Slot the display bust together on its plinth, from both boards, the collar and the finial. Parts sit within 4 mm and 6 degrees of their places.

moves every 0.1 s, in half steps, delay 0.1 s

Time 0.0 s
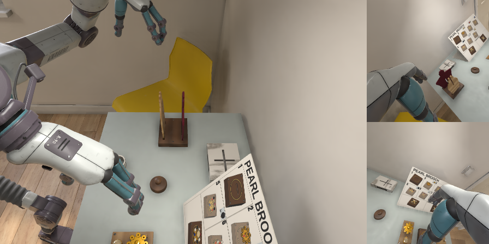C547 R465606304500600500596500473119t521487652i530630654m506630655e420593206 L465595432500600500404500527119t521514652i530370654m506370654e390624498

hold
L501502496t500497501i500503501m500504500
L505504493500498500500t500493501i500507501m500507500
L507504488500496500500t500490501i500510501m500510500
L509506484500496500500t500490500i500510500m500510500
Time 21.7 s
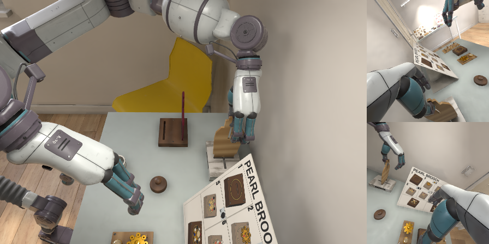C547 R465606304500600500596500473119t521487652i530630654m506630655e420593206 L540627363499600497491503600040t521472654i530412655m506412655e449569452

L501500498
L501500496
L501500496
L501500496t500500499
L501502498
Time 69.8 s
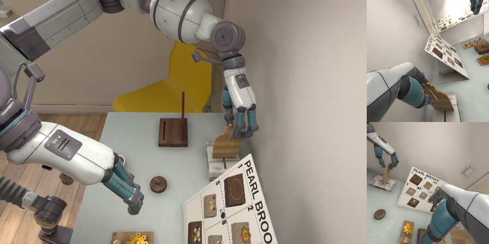C547 R465606305500600500596500473119t521487652i530630654m506630655e420593206 L540634372498599489453509588026t521450654i529409657m506399655e439571465

L502500501500494500500i500497500
L500500500i500497500
Li500497500
Li500497500
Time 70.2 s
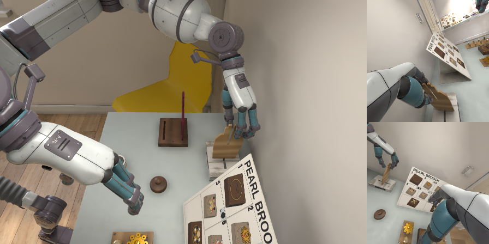C547 R465606305500600500596500473119t521487652i530630654m506630655e420593206 L540634372498599489451509587028t521450654i529406657m506397655e439571465

Lt500513500i501515497m500520500
L501500498t500517500i501513497m500517500
L500498494t501518500i500505498m500512499
L501496492t500514499i500494499m500498499
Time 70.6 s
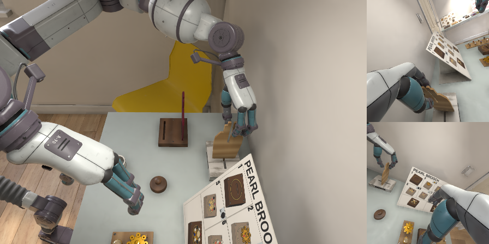C547 R465606305500600500596500473119t521487652i530630654m506630655e420593206 L540633372498599489451509587030t521465654i530417655m506414655e439571465

L501494492t500512500i500490500m500493500
L500490494t500509500i500492500m500493500
L499486497
L500480500m500498500
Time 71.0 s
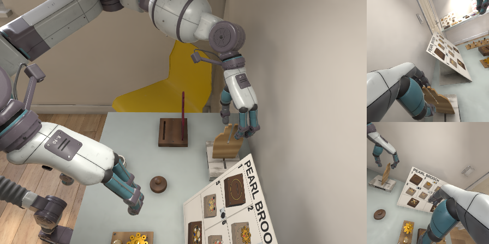C547 R465606304500600500596500473119t521487652i530630654m506630655e420593206 L540631370498599489451509587051t521478654i530406655m506407655e439569464

L500476500
L500470500
L500466500
L500466500
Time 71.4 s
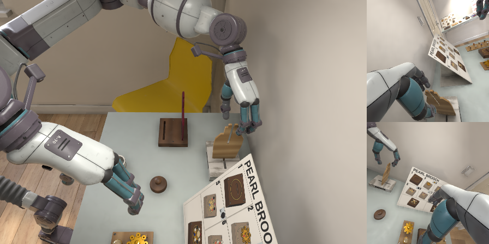C547 R465606305500600500596500473119t521487652i530630654m506630655e420593206 L540626371498599489451509587052t521478653i530406655m506406655e439568464

L500468500
L500470500
L501470498
L501476498
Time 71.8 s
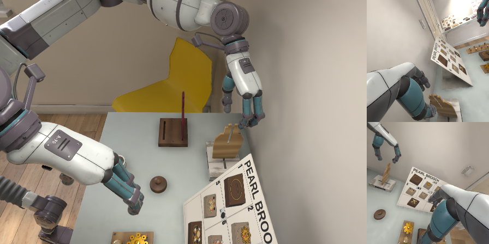C547 R465606305500600500596500473119t521487652i530630654m506630655e420593206 L540619370498599489451509587052t521478653i530406655m506406655e438565463

L500482500
L500492500
hold
hold
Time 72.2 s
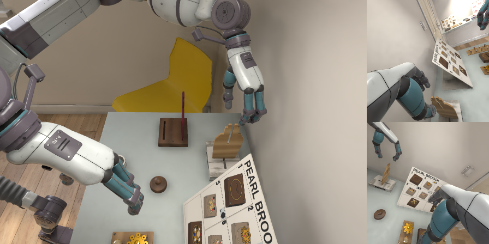C547 R465606305500600500596500473119t521487652i530630654m506630655e420593206 L540617370498599489451509587052t521478653i530406655m506406655e438565463

L496500505500496500500t500497500i500502500m500502500
L490500509500492500500t500495500i500505500m500505500
L487500512502488501500t501492499m500502499
L485498516502486501500t500499500i500501500m500501500
L484500517502484501500t500498500i500502500m500501500
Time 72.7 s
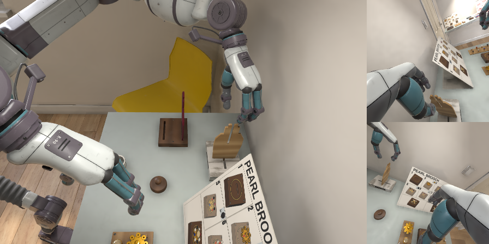C547 R465606305500600500596500473119t521487652i530630654m506630655e420593206 L539617372499599490446508584044t522474653i530410655m506409654e436564465

L482498519502482501500t500492499i500506499m500504500
L477500519502480501500t499500500i500501500m501500500
L476500523502478501500t500503500i500498500m500500501
L475500525502478501500m500499500
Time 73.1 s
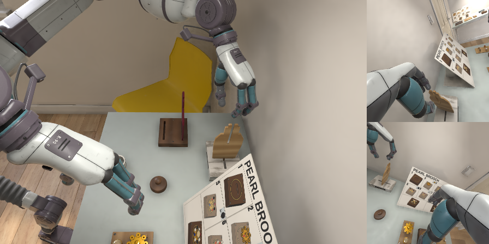C547 R465606304500600500596500473119t521487652i530630654m506630655e420593206 L535617376499600491436507576036t522468653i530414654m506411654e430562470

L474498526504476501500
L473500530504474501500
L471498529504472501500
L469498531504472501500
